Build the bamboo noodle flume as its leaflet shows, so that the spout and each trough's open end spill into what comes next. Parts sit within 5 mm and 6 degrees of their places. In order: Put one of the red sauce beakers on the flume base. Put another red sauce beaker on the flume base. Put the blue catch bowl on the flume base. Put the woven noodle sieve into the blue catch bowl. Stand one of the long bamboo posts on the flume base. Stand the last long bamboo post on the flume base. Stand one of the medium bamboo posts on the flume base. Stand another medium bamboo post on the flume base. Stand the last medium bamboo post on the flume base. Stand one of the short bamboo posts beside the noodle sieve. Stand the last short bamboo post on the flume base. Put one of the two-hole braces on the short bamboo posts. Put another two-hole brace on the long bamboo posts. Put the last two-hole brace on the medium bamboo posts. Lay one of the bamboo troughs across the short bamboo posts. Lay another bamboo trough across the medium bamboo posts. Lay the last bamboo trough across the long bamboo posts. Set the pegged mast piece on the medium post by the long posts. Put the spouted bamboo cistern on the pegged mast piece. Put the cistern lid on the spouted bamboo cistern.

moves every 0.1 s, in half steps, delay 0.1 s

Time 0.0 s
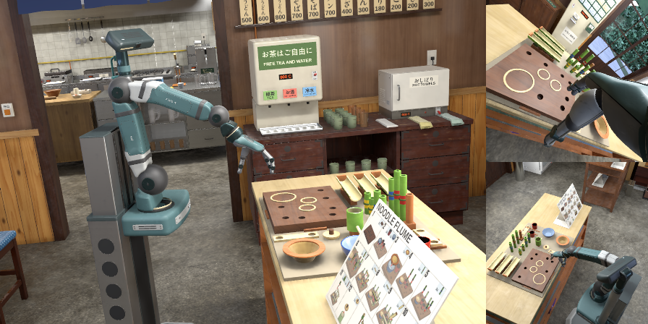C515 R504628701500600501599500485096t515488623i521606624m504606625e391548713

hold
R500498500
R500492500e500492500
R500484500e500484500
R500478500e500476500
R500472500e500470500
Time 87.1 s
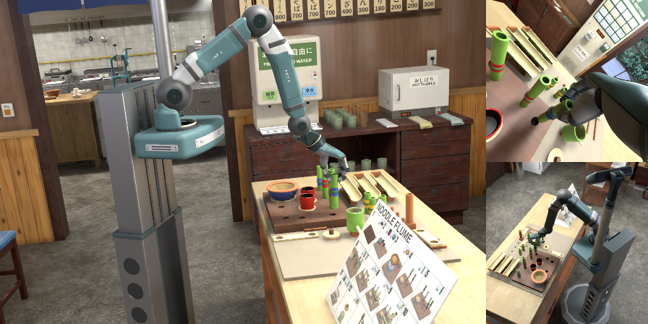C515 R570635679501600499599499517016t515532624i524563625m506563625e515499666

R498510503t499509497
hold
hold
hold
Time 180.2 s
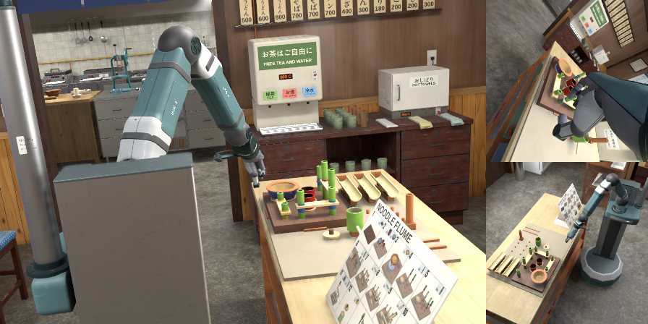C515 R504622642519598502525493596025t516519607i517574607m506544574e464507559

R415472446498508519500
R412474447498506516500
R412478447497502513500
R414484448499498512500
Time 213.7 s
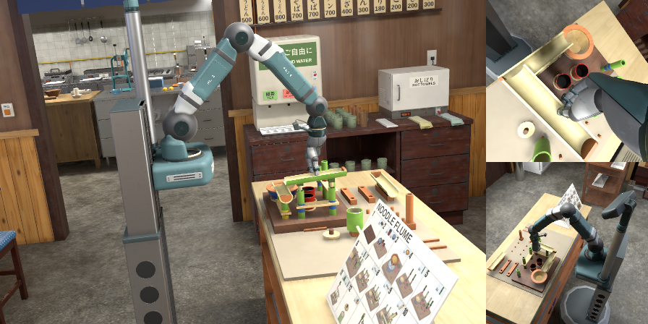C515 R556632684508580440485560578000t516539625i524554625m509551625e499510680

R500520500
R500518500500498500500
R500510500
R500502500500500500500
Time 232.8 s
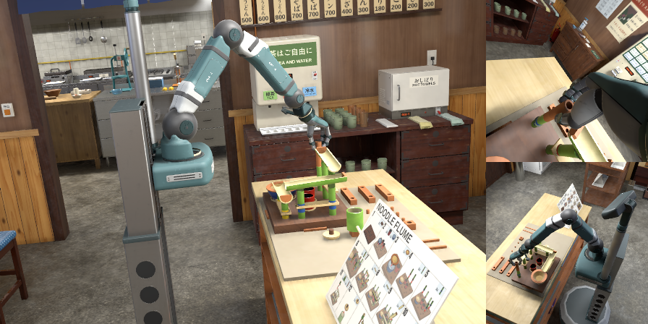C515 R567621746498600504589500546027t515524625i524566626m506567625e490508695

R500476500t500501500
R500460497
R501452493
R502454481498500499500
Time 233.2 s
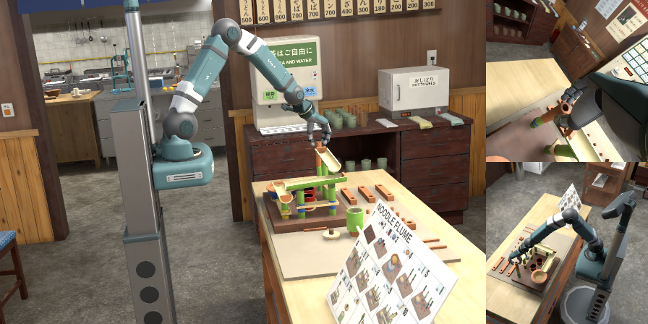C515 R567617746498600504589500546033t515523624i523571625m506571625e488506694

R506466457496500495500
R510480432495502494500t500493500i500506500m500506500
R512492413492504494500
R513500401491504493500t500492500i500508500m500508500
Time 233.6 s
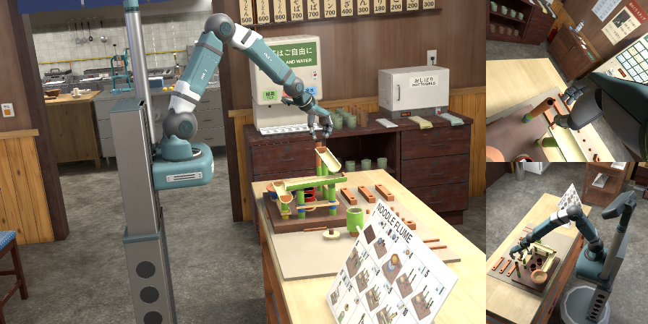C515 R568609737501600501589498545035t515522624i523572625m506572625e483501689

R513506399489502491500t500490500i500510500m500510500
R514510397486500492500t500493500i500507500m500507500
R514512397485498491500t500492500i500508500m500508500
R514514394483498489500
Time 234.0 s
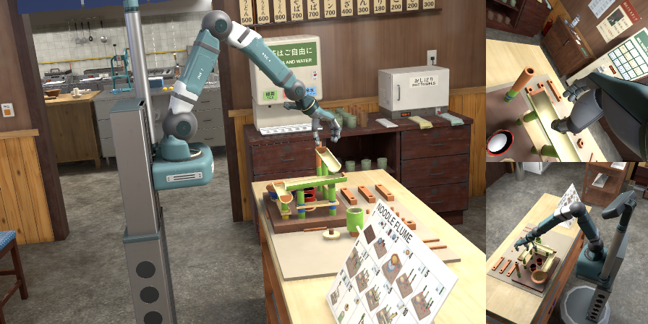C515 R571610716507599493590496544057t515511624i523583625m506583625e482499682

R514516394483498489500
R515520395482500491500
R514524397482500491500
R513526399481500492500
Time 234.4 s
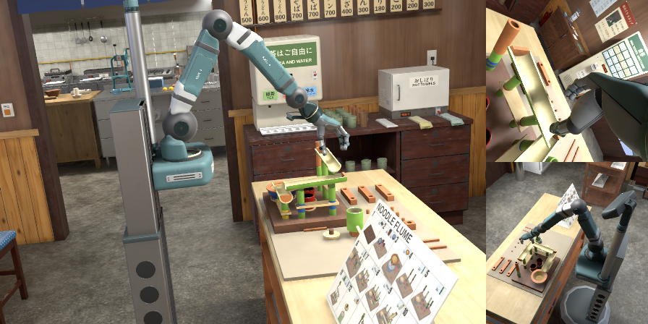C515 R575614694515597481589495546066t515507624i523587625m507587625e483499676

R512530400481500492500
R513536401482500494500
R514544404481500495500
R512552410482500496500
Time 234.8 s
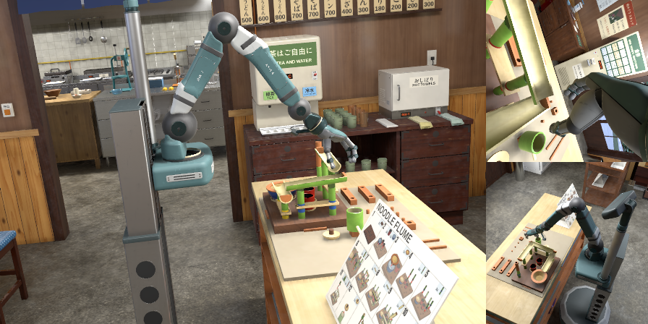C515 R578620673521593469588496547066t515506624i523587625m507588625e489502670

R510562419485502496500
R510572429487502497500
R507578445490502497500
R504574462
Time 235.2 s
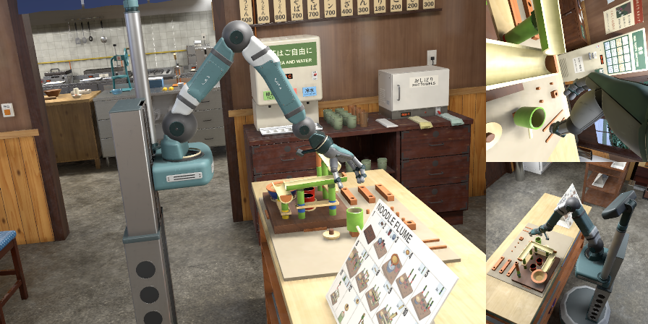C515 R581633655522588458589499546066t515506624i523587625m507588625e500510664

R502554478496500499500
R500534490
R500520497500500500500
R500514500
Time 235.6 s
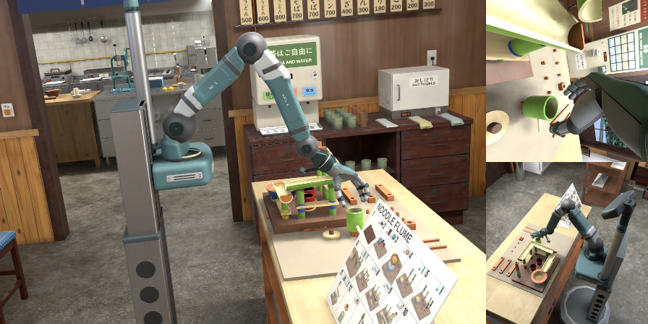C515 R581646650523586455589500546066t515506624i523587625m507588625e508518661

R500512500
R500510500
hold
hold
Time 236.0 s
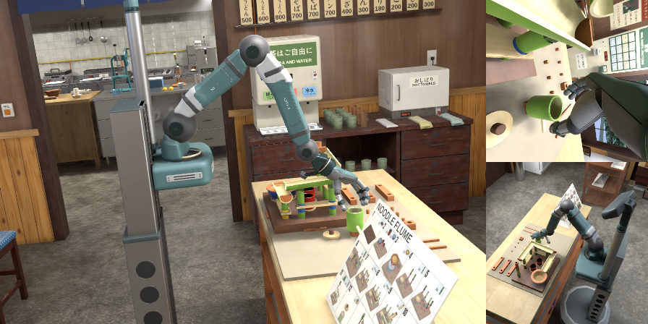C515 R581648650523587455589500546066t515506624i523587625m507588625e510520661

R500512500
R500524500
R500530500
R500526500t500506500i500494500m500495500
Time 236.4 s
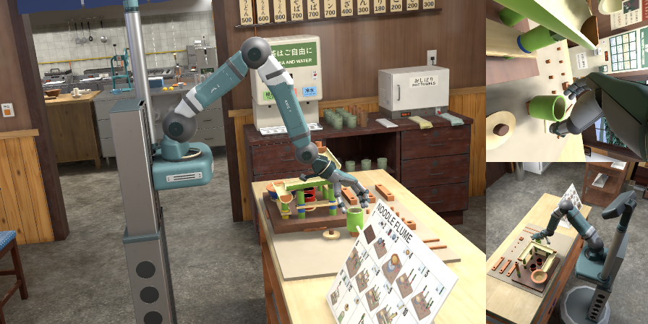C515 R581651650523587455589500546066t515506624i523587625m507588625e512522661

R500516500
R500506500t500506500m500495500
R500502500t500505500i500495500m500495500
Rt500504500i500495500m500495500
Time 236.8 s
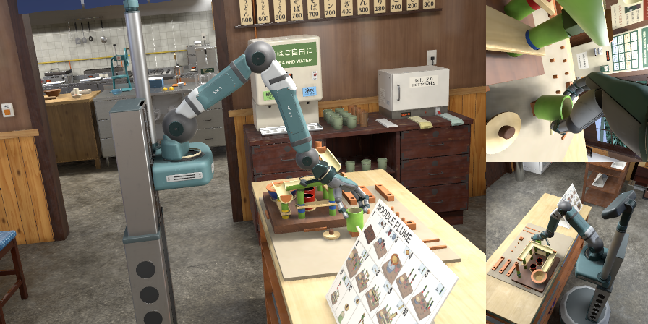C515 R582655650523587455589500546056t515512624i523582625m506583625e514525661

Rt500504500i500495500m500495500
Rt500499500i501500500m500495500
Ri500501500m500495500
Rt500503500i500499500m500499500
Rt500509499i500496500m500499499
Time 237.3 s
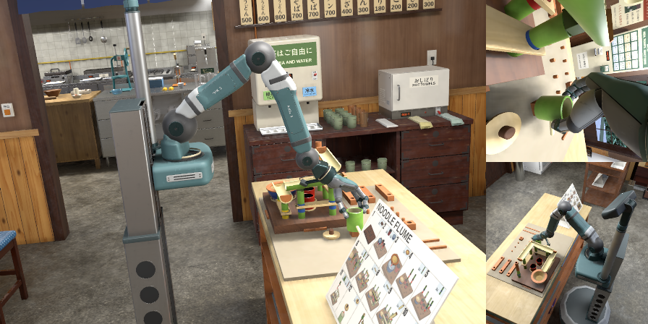C515 R582655650523587455589500546051t515512624i524579625m506577626e514525661

Ri500496500
Ri500496500m500497499
Rm500496499
hold
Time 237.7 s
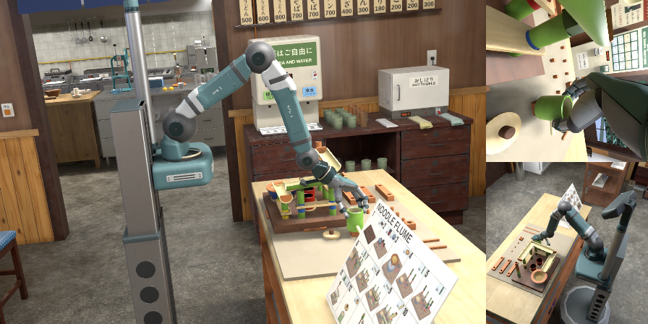C515 R582655650523587455589500546048t515515624i524578626m507578625e514525661

R500500500503502500500
R501500498506506502500
R501500498506506502500
R501498498506506502500
R500498497511510506500
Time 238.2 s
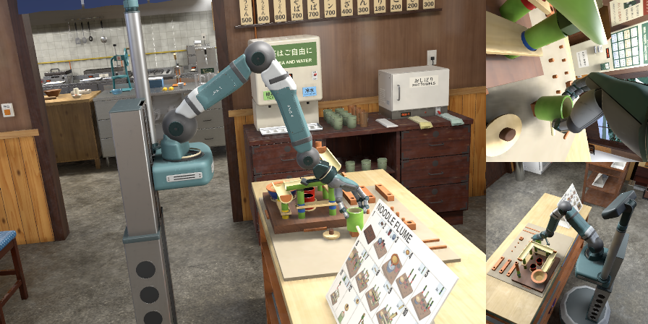C515 R582655650521588457590500543048t515515624i524578626m507578625e514525660

R502498497515516507500
R502498497519522508500
R502498497522526507500
R502498497522526504500
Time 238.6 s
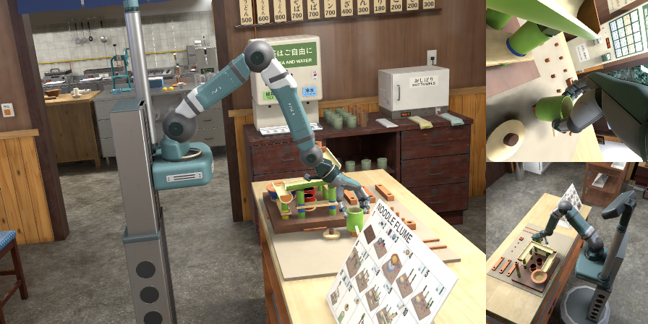C515 R582655650512593465595500532048t515515624i524578626m507578625e513524660

R501500496522526504500t502507500
R501500496520526503500
R502500497520528503500
R501500496522528502500
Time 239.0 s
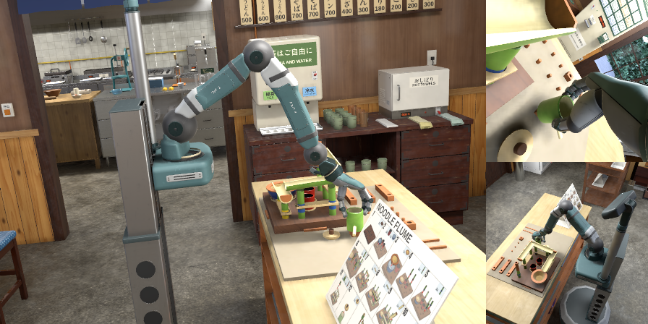C515 R582655649503598479599500512048t515515624i524577626m507578625e513524659

R501500496520528500500
R501500496520528498500
R500500497518526496500
R500500497514520498500
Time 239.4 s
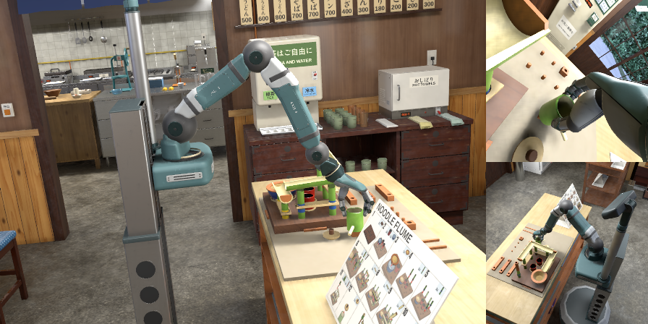C515 R582655649500600494600500491048t516515625i524577626m507578625e513524657

R500500497508514499500
R498500499506508499500
R500500500503504500500
R500500500503504500500t499507499m500497500
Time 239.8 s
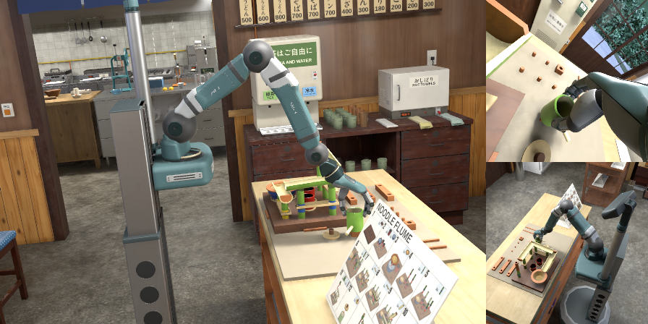C515 R582655649501600502598500480048t516515625i524577626m507578625e512524657

R500500500503504500500
R500500500503504500500
hold
R500500500503504500500
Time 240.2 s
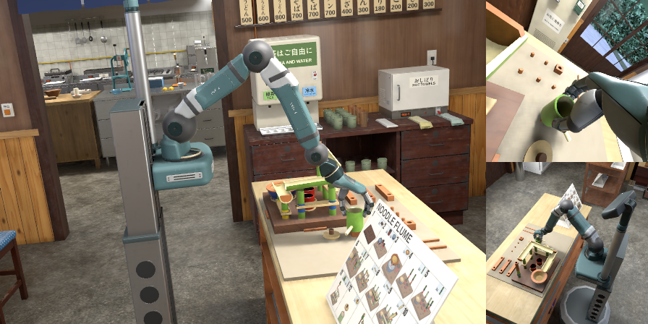C515 R582655649501600504597500477048t515515624i524577626m507578625e512524657

hold
R500500500503504500500
hold
R500500500501502498500
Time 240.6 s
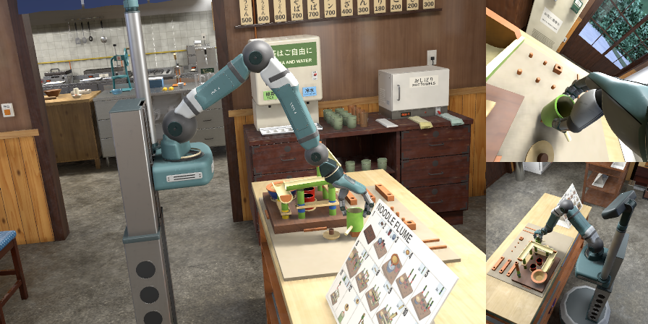C515 R582655649501600506597500474048t515515624i524577626m507578625e512524657

hold
hold
Rt502508499i499496499m500495499
R500498500t502513499i499493499m500493499
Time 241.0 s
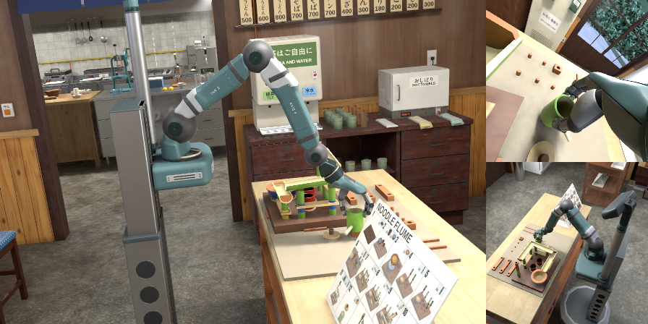C515 R582655649502600507596500473048t515515624i524577626m507578625e512524656

R500488500t502516498i499492499m500491499
R499472502t501517497i499491498m500491498
R499454502i499491499
R500440503
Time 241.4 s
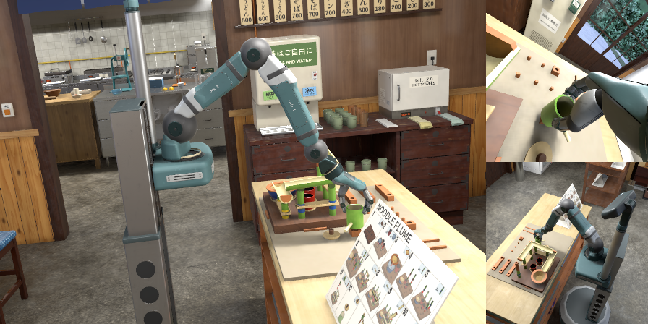C515 R582651649502600507596500473046t516516624i524576625m507577625e511522657

R502420507500498500500i499492499
R503406512500496500500
R507402523500494500500
R513406535500492500500
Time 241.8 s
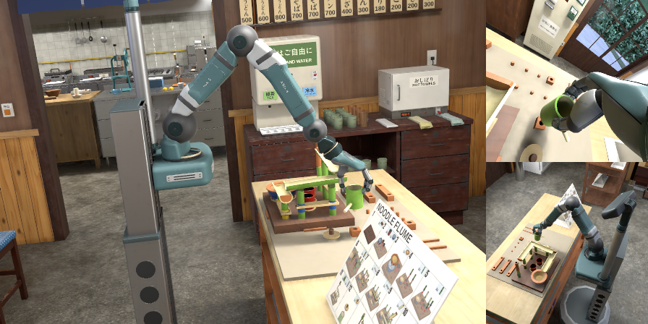C515 R582633651502600506597499475046t516516624i524576625m507577625e501512659

R521422552499488502500
R523440568499486502500
R523454584500482500500
R520462594500480500500
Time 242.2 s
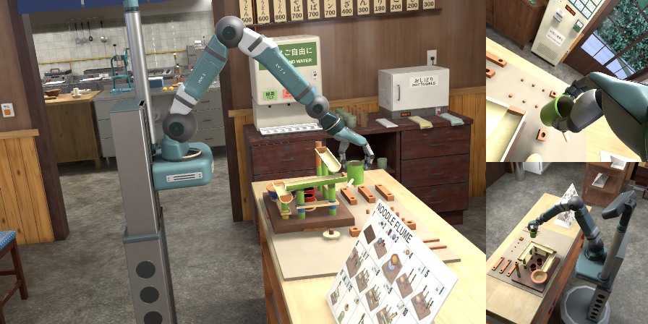C515 R586617663502600506599499485046t516516624i524576625m507577625e493505664

R511468600500480500500
R505466601500480500500
R499464603500480500500
R494466602500480500500
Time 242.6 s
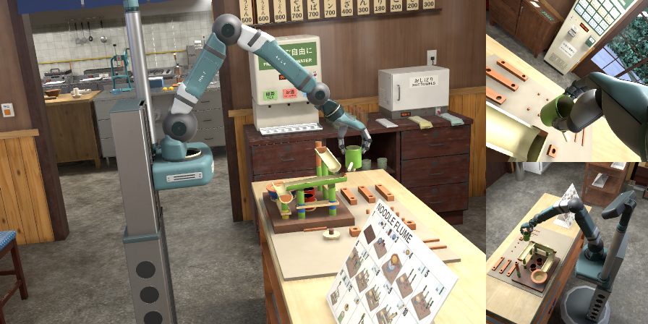C515 R588610684501600505600499500046t516516624i524576625m507577625e491503671

R490466604501480498500
R486464603501480498500
R483464601500480500500
R480464601500480500500
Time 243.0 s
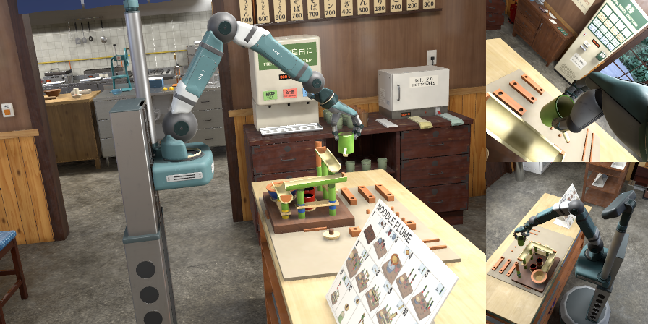C515 R586602705500600505599499515046t516516624i524576625m507577625e487501677

R474466599500482500500
R469466598500482500500
R462466595500480500500
R454468591500480500500
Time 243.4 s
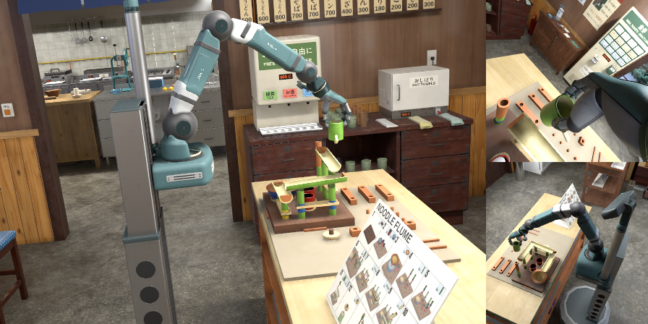C515 R580595725500600505596499530046t516516624i524576625m507577625e482500682

R451476586501482498500
R449488579502484501500
R459508559502488501500
R473524538500492500500
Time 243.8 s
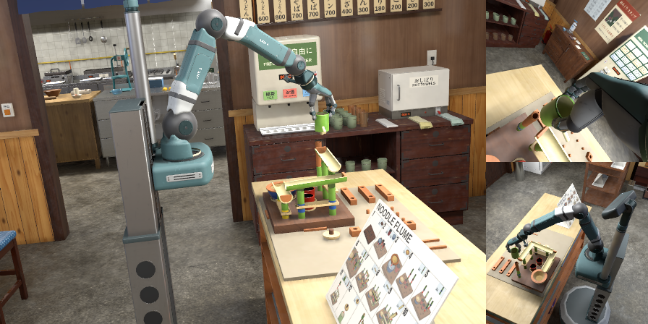C515 R570591742499600505591499542046t516516624i524576625m507577625e477498686

R487526520500496500500
R494518511
R498510503
R499504502500500500500
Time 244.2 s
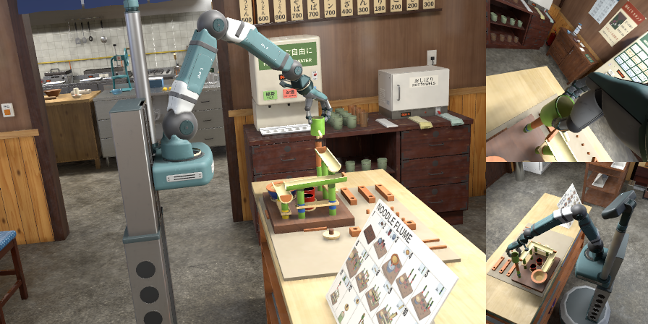C515 R567595746499600505590499545046t516516624i524576625m507577625e478499688

hold
hold
R501502498498498499500
R501504498496496499500
R501508498496494499500
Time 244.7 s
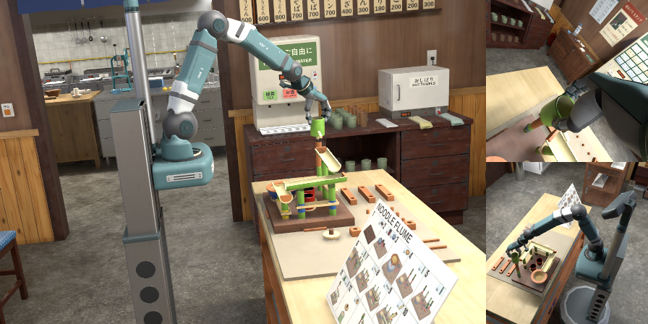C515 R567596746499600505589498545046t516516624i524576625m507577625e478499688

R501512498
R501520498498498499500
R500524500
R500522500t500517497
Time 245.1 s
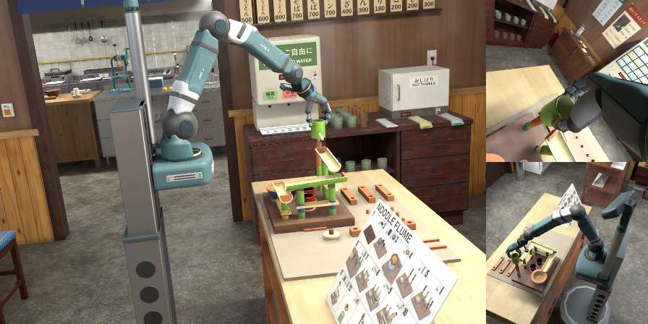C515 R567599745500600503588499548046t516516624i524576625m507577625e480500689

R500518500
R498510499
hold
R500500500
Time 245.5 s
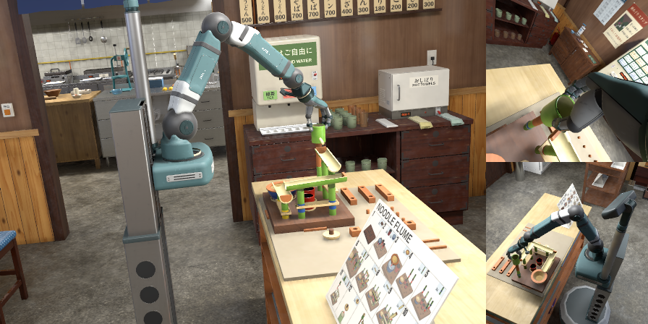C515 R567603745500600503588499548046t515516624i524576625m507577625e481501690

hold
Rt500513498i499494499m500494499
Rt500504500i500498500m500498500
R500498500t500499500i500501500m500501500
Rt500497500i500503500m500503500
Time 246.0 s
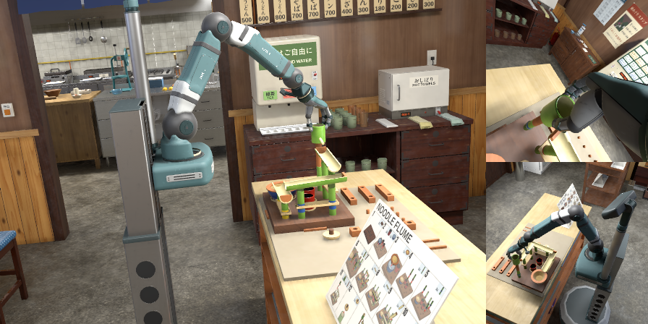C515 R567603745500600503588499548047t515515624i524577626m507577626e481501690

Rt500495500i500505500m500505500
Rt500490500i500512500m500511500
Rt500492500i500509500m500508500
Rt500496500
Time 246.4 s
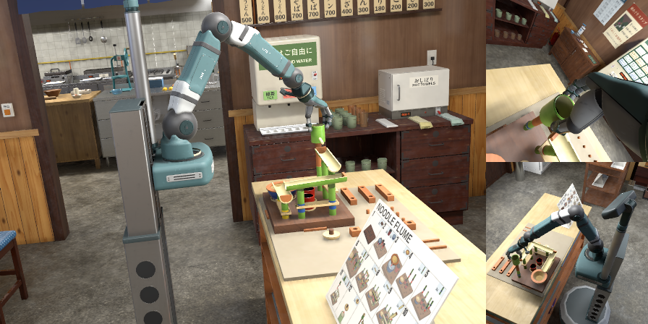C515 R567603746500600503588499548063t515508625i524585626m507585626e481501690

R500494500
R500476500
R499462494
R498462483502504501500
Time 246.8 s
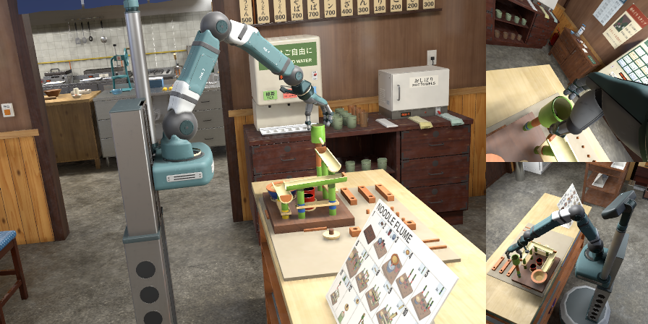C515 R567599746500600503588499548068t515505624i524588626m507588626e480500689

R497472465502510501500t500502500m500499500
R496488436503516502500t501507500i500498500m500497499
R495502415504522501500t500507500i500493500m500493500
R493514401504526501500t500510500i500489500m500489500
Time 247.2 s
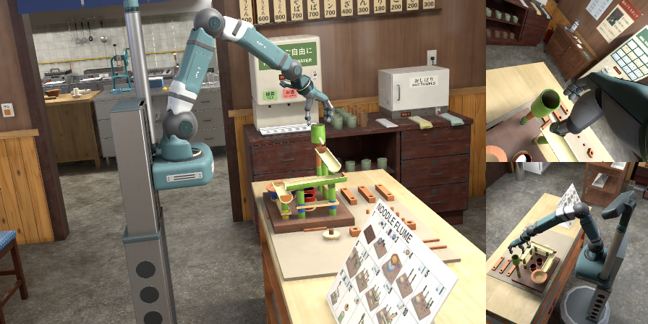C515 R567595736499600505592499540063t515509624i524587626m507586625e476497685

R493522395506528502500t500511500i500489500m500488500
R494526394507530501500t500510500i500488500m500488500
R497528394507532501500t500510500i500488500m500489500
R495532392509534502500t500508500i500494500m500495500
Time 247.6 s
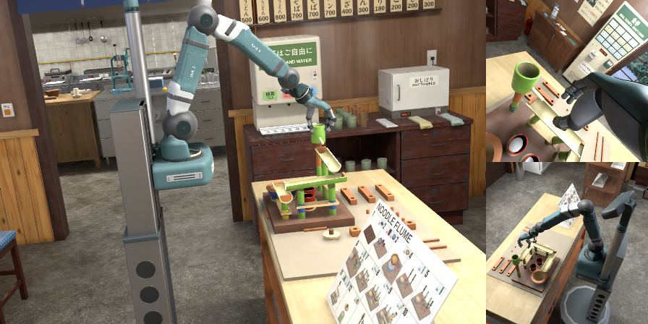C515 R565599714500599511598498519037t515521625i524573626m507572625e471494678

R495532395507534501500t500503500i500495500m500496500
R494532397507534501500i500499500m500499500
R493534398507534501500t500503499i499496499m500496499
R493540398508534499500t500501500i500498500m500499500
